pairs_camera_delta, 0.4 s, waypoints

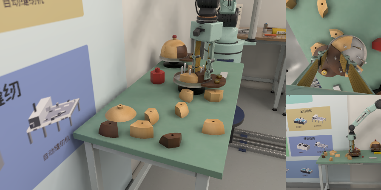R 287 -109 1146, 2 90 43, -59 -33 74, 52. Base. Camera 512, -2 -90 -43

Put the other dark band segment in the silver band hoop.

position x=+0 y=+7 z=+3 rotation rx=-0.2 ry=+0.0 rz=+0.0 grip=-10
